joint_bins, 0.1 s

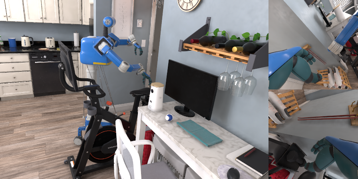R joints 49 35 -68 95 11 -94 38, 588 -173 926, 4 -69 -72, 97 21 -14, 44, tips 15 17 125, 21 76 125, 4 77 125. L joints 60 68 -36 140 69 -80 53, 449 99 1212, 8 -4 -100, -87 49 -9, 46, tips 15 -16 124, 21 -77 125, 4 -77 125. Torso joints 728. Base. Camera 582 -2360 1654, -6 94 -35, 99 9 6

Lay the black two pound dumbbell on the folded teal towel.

127 125 128 119 126 131 130 117 128 128 128 128 128 128 128 128 128 128 128 128 128 128 128 128 123 128 128 128 128 128 128 128 128 128 128 128 128 128
